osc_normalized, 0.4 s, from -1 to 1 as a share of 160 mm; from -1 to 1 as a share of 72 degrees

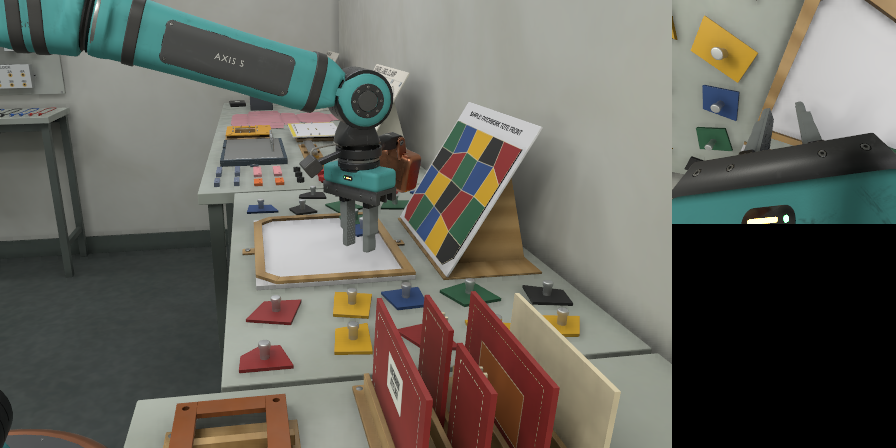R 629 258 62, 0 1 -100, -82 58 0, 32. Camera 744 -624 383, -16 94 -31, 99 17 -1

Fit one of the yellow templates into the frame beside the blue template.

[0.057, -0.613, -0.007, 0.001, 0.003, -0.159, 0.41]
